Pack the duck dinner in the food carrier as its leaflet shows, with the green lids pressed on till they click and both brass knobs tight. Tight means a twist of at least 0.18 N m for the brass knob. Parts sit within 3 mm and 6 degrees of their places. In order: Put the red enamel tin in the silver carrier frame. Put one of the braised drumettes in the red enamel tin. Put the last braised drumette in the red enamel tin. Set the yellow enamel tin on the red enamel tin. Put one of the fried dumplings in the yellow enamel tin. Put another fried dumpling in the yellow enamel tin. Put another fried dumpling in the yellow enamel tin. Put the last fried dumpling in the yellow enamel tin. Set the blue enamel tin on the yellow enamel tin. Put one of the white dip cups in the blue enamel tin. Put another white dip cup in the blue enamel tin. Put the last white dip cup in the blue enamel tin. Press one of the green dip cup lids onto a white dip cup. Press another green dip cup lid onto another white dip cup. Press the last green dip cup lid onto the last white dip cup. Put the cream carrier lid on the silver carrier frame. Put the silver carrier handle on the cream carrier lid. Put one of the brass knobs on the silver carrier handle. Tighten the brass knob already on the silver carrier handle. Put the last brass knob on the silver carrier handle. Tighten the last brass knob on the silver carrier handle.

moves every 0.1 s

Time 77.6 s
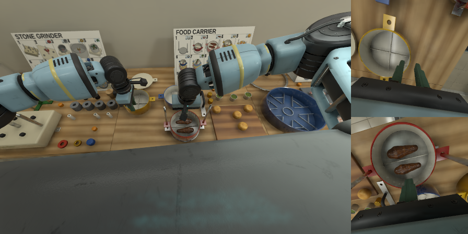C560 R513622326499600510400500494000e584536314 L450621333500600500507500400027e392552285 E494560

R500506500
R500506500
R500506500
R499506500
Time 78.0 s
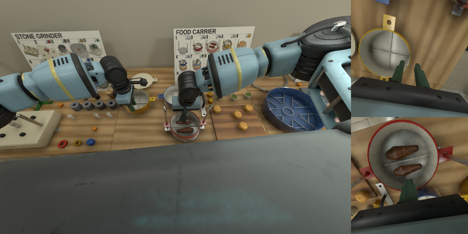C560 R513625325500600510400500494000e583538314 L450621333500600500507500400027e392552285 E494560

R499506501
R499506501
R500506501
R500505501
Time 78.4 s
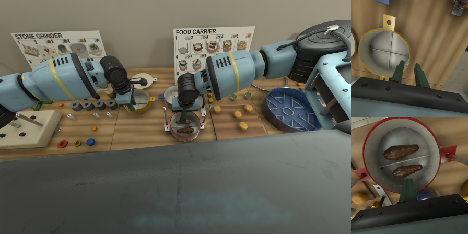C560 R513627326500600510400500494000e582539314 L450621333500600500507500400027e392552285 E494560

R499505501
R499506501
R500506501
R501506500
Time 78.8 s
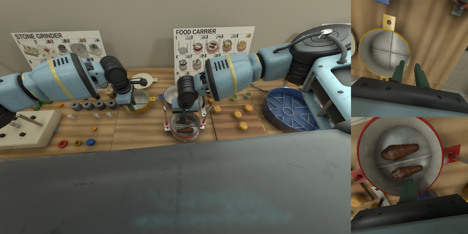C560 R513630326499600510400500494000e582541314 L450621333500600500507500400027e392552285 E494560

R501506500
R500505500
R500505501
R500505501
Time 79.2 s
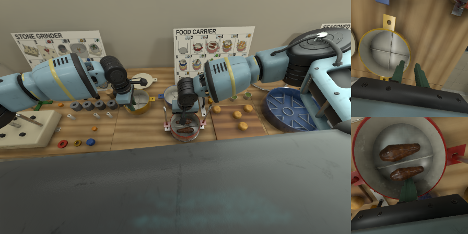C560 R513632326499600510400500494000e581542314 L450621333500600500507500400027e392552285 E494560

hold
hold
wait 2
R500500499
R500500498
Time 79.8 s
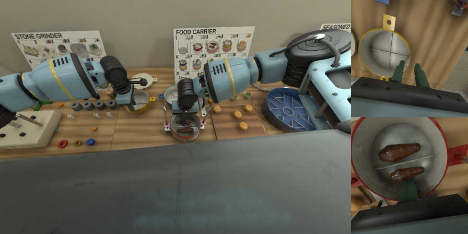C560 R513633326499600510400500494000e581543314 L450621333500600500507500400027e392552285 E494560

R500500498
hold
R500499499
hold
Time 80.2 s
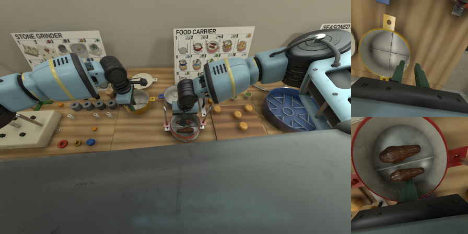C560 R513633326499600510400500494000e581543314 L450621333500600500507500400027e392552285 E494560

R500500499
hold
hold
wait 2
R500500499
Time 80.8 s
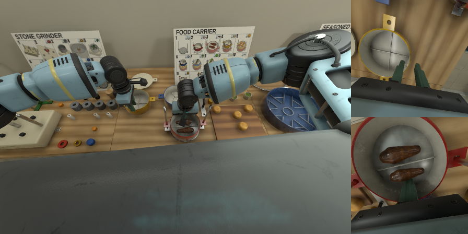C560 R513633325499600510400500494000e581543314 L450621333500600500507500400027e392552285 E494560

hold
hold
R501500501
R501498502
R500493502
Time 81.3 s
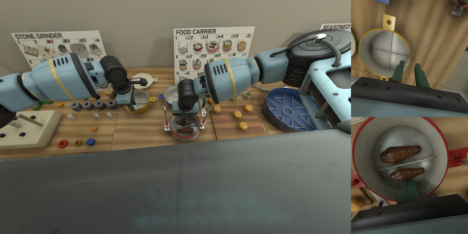C560 R513632326499600510400500494000e582543314 L450621333500600500507500400027e392552285 E494560

R500487500e501489500
R501480499
R501475498
R500475498
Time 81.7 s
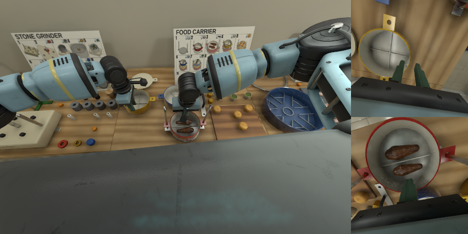C560 R513626326499599510400500494000e583537314 L450621333500600500507500400027e392552285 E494560

R499478498
R499487499
hold
R500500500
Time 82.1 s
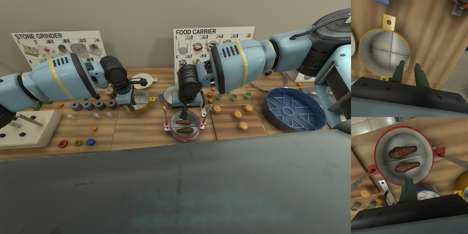C560 R513618325499600510400500494000e584534313 L450621333500600500507500400027e392552285 E494560

hold
R500499500
R500492500
R499484500
R500472500e503482497
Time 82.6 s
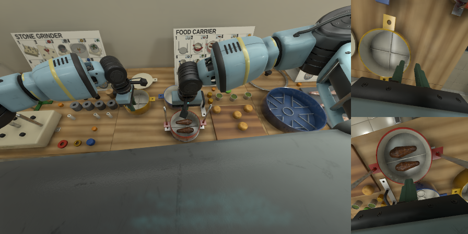C560 R513615325499600510400500494000e585532313 L450621333500600500507500400027e392552285 E494560

R500463501e505476496
R502456503e508475494
R506456504e511478493
R511456506e515478491
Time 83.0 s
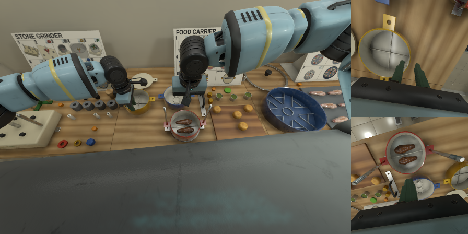C560 R514599326499599510400500494000e588522310 L450621333500600500507500400027e392551285 E494560

R518465506500501500514e519484490
R528476508500503500509e526489487
R537486509501505500513
R543495508501506499500
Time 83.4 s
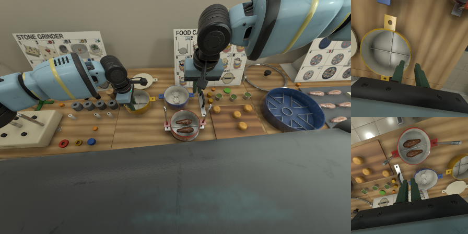C560 R525586330499599511400499498012e599518306 L450621335500600501507501400027e393552285 E494560

R547501506500507499509
R546500506501508500500
R546505505501510499511e534504479
R546512504501513499500e529507480
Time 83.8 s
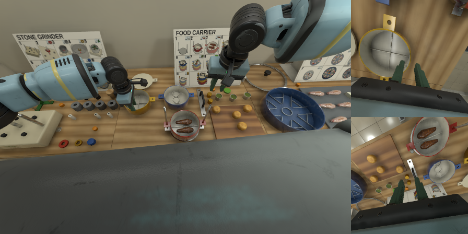C560 R543587332501599512400500508028e615520297 L450622334500600500507500400027e392552285 E494560

R544516505502516499510e528510480
R543515507503516499500 L500500501
R543515507502516499510 L501506499
R544514506502516499500 L501509499
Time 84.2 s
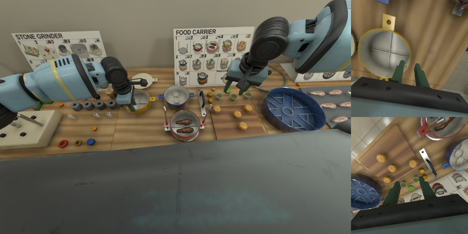C560 R564593335505599514406500533053e626525288 L451622334500600500507500400027e392552285 E494560

R546515505502516499510 L500511500
R546517505502516499500 L499513500
R544519504502515499500e515510481 L499513500
R538525503502513499500 L499513500
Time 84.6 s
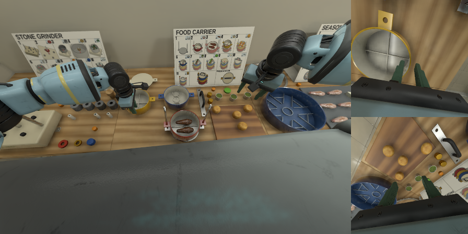C560 R582600337509598515415500552063e635530279 L450626334500600500507500400027e393555285 E494560

R532530503502511499500 L499513500
R528533502501509499500 L499514500
R525531502501508499500 L500512500
R520525501501506500500 L500509500
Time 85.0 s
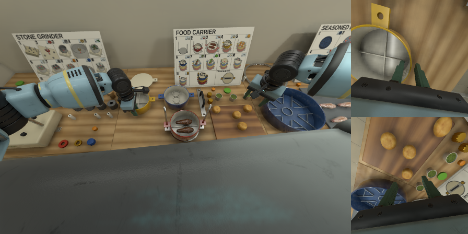C560 R597614338513598515425500566063e638536276 L450633334500600500507500400027e394558285 E494560

R514518500501505500500 L500506500
R507509500 L500503499
R502503500
hold
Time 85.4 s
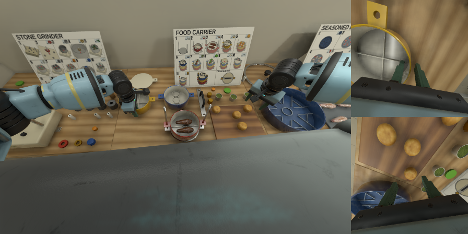C560 R600619338514598515428499570063e639538275 L450635334500600500507500400027e394559285 E494560

hold
L500500500500500500473
hold
hold
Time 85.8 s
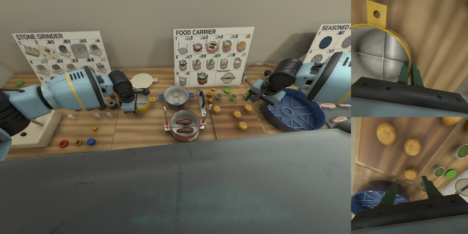C560 R600619338514598515428499569063e639538275 L450635334500600500507500400004e394559285 E494560

hold
hold
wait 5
L500495500
L500488500
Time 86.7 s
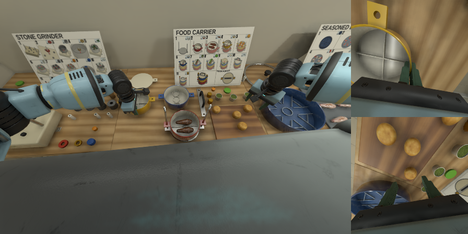C560 R600619338514598515428500569063e639537275 L450633333500600500507500400004e394558285 E494560

L500479501
L501472501
L501468501
L501468499
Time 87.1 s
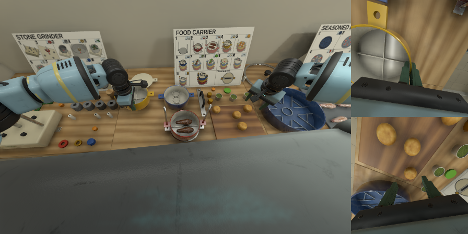C560 R600619338514598515428499569063e639537275 L450622334500600500507500400004e392554285 E494560

L502469495
L505469491e494483500
Re500498501 L506470488
L507470487
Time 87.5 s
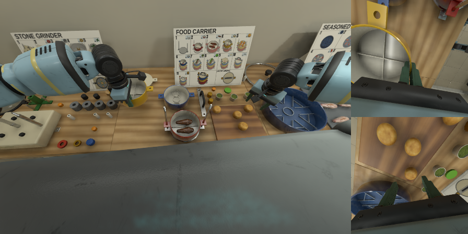C560 R601619337514598515428500569063e639537274 L452609329500600500507500400004e390546284 E494560

L506469487501500500500
L505471486
L506471486
L507471486
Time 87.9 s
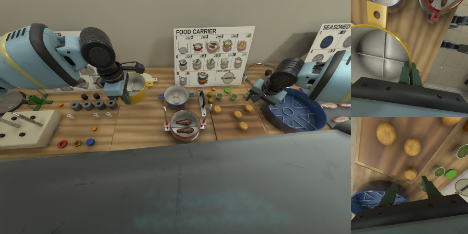C560 R601618338514598515428500569063e639536274 L455597323500600500507500400004e389541283 E494560

L510473485
L513476485e503485502
L518479486
L521482486
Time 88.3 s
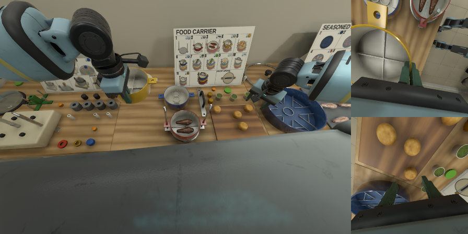C560 R601618338514598515428500569063e639536274 L461585316500600500507500400004e391535284 E494560

L523484486
L524484486
L526485486
L526487487
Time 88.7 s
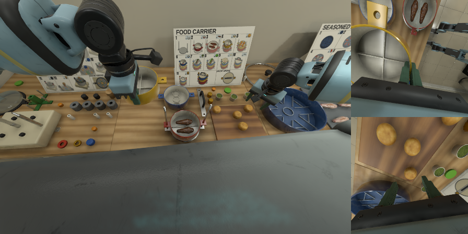C560 R601618338514598515428500569063e639536274 L472579310500600500507500400004e397531289 E494560

L527489488
L528493489
L529497489e524493511
L530500490e525494510
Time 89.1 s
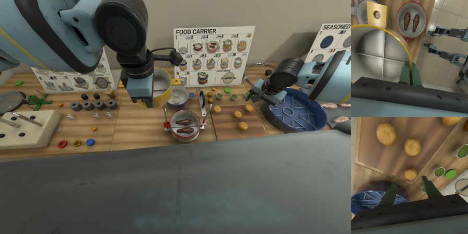C560 R601618338514598515428500569063e639536274 L483576306500600500507500400004e407528293 E494560

L530500491e527496510
L531500491e528497509
L532502490e529498509
L533500490
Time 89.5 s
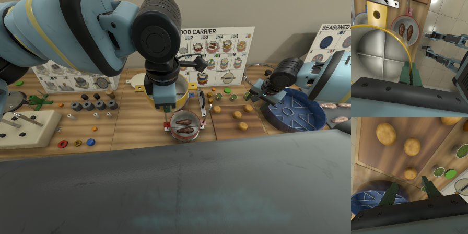C560 R600619338514598515428500569063e638536274 L498577301500600500507500400004e420527298 E494560

L532501490
L531499490
L529502491
L526505493501500499500
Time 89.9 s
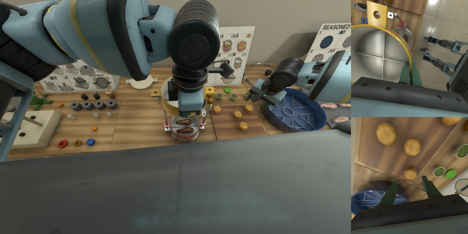C560 R600618338514598515428500569063e638536274 L511578297500600500507500400004e433527300 E494560

L518513495
L510521496
L503526498
L500526499e501511501
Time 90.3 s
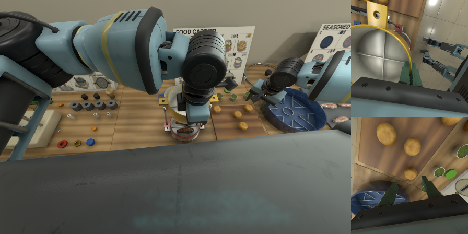C560 R600618338514598515428500569063e639536274 L515587296500600500506500400004e438532301 E494560

L499521500e500507501
L500514500
L500507500
hold
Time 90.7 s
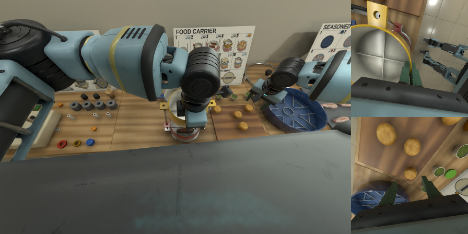C560 R600618338514598515428499569063e639536274 L515592296501600500507500400004e438534301 E494560

hold
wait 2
L501500500501501500500
L501501500
L501501500
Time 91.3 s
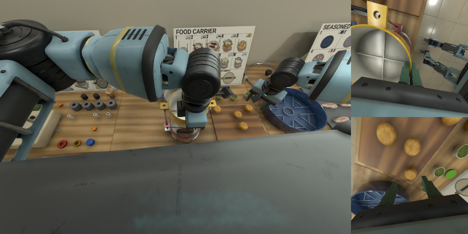C560 R601618338514598515428499569063e639536274 L515593296501600501506501400004e438534301 E494560

L500501501
L500502501
L500502501
L500502500
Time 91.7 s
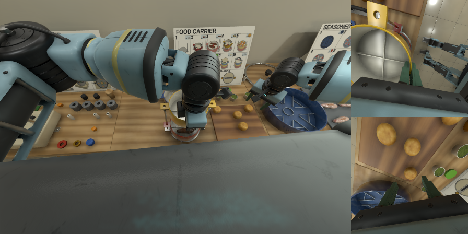C560 R601618338514598515428500569063e639536274 L515594296501600501506501400004e438535301 E494560

L500503500
L501504500
L501504500
L500504500
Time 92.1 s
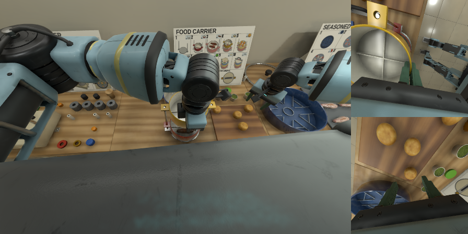C560 R601618338514598515428500569063e639536274 L516596296500600501506501400004e439536302 E494560

L500505499
L500505499
L500505499
hold
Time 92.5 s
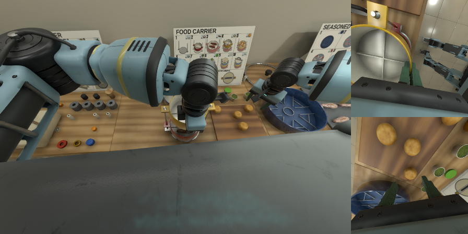C560 R601618338514598515428500569063e639536274 L516598296501600501506501400004e439537302 E494560

hold
L501500500
L501503501
L501507501500500501500
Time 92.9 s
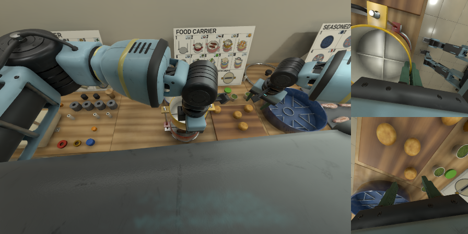C560 R601618338514598515428499569063e639536274 L516599296500600501506501400004e439538302 E494560

L501512501
L502516501
L502523500
L502527499
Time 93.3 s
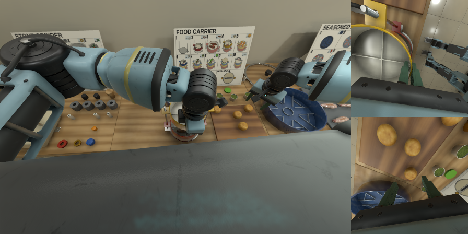C560 R601618338514598515428500569063e639536274 L516605296499600503506503400005e440541302 E494560

L501524501
L501519500
L500515500
L500511500500501500500
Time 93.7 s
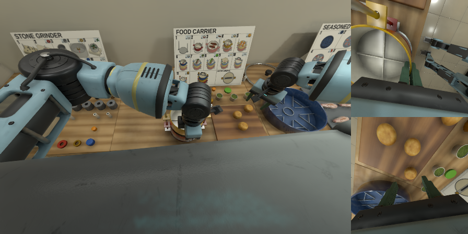C560 R601618338514598515428499569063e639536274 L516614296499600501506501400004e440546302 E494560

L500505501
hold
L500500500
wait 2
L500501501
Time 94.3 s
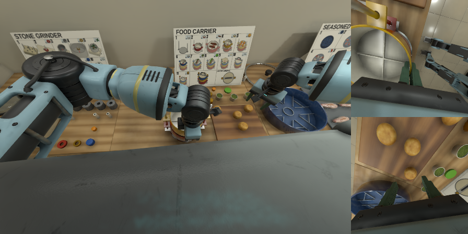C560 R601618338514598515428499569063e639536274 L516615296499600501506501400004e440547301 E494560

L499502501
L499503501
Le500498499
L500502501
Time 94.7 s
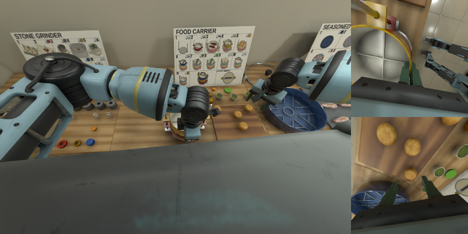C560 R601618338514598515428500569063e639536274 L515617296499600501506501400004e440548301 E494560

L500502500
L499502500
L499501501
L499501501
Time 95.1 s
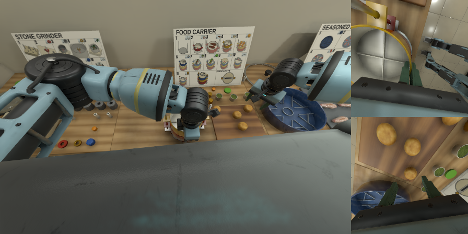C560 R600619338514598515428500569063e638536275 L515618296499600501506501400004e440549301 E494560

L499502501
hold
L500499500
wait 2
L500500501
hold
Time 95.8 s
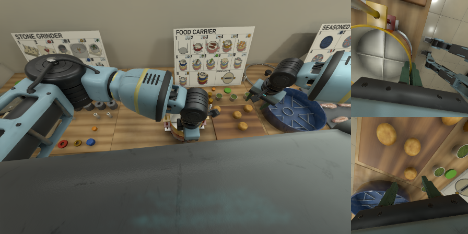C560 R600619338514598515428499569063e638536275 L515618296499600501506501400004e440549302 E494560

hold
L500500501500500500523
hold
hold
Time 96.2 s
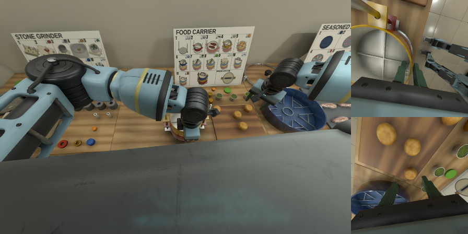C560 R600619338514598515428499569063e638536275 L515618297499600500506501400019e440549301 E494560

hold
hold
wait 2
L500497500
L500493499
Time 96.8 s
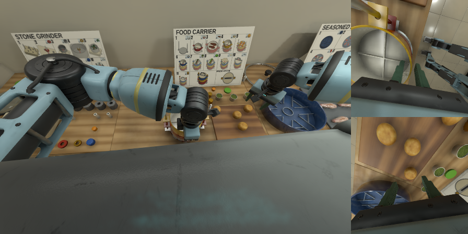C560 R600619338514598515428500569063e638536274 L515617297499600501506501400027e440548301 E494560

L500489499
L501486500
L501477500
L499468500
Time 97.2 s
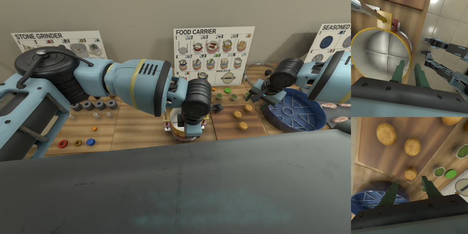C560 R600619338514598515428500569063e638536274 L515609296499600501506501400027e440545302 E494560

L489469499
L479475497
L470482498
R500500500500500500503 L464488500e464490495
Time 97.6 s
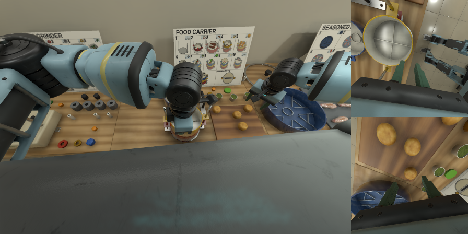C560 R600619338514598515428499569063e638536275 L505599296500600501506501400027e431539301 E494560

R500502501 L461494504e460493493
R501504501500500500496 L460499507e459497490
R501506502 L459502510499500500500e459500488
R500508503499500500496 L459501512
